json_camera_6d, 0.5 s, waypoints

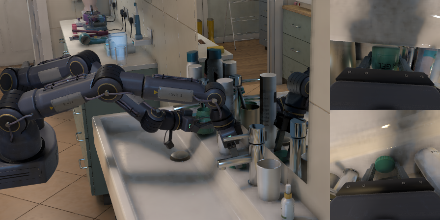R 221 155 1705, 34 89 31, -5 -32 95, 56. L 152 45 1991, 88 5 48, -45 -26 85, 67. Camera 792, -6 -94 -32
{"right": {"position": [0.221, 0.155, 1.705], "rotation": [-0.940, 0.334, 0.066, -0.046, -0.317, 0.947], "gripper": 0.056}, "left": {"position": [0.152, 0.045, 1.991], "rotation": [-0.167, 0.965, 0.203, -0.454, -0.258, 0.853], "gripper": 0.067}}

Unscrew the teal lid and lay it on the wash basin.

{"right": {"position": [0.221, 0.159, 1.706], "rotation": [-0.939, 0.336, 0.065, -0.048, -0.317, 0.947], "gripper": 0.078}, "left": {"position": [0.152, 0.050, 1.992], "rotation": [-0.166, 0.965, 0.203, -0.453, -0.258, 0.853], "gripper": 0.086}}
